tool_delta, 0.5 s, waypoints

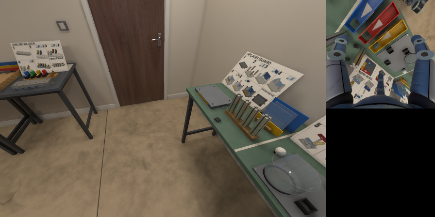R 636 323 -105, 0 100 0, -58 0 82, 142, tips 0 -82 147, 71 41 147, -71 41 147. Base. Head 55 42. Camera 582, 0 67 74, 100 0 0

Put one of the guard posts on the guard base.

R500500500 B517555484 E500500
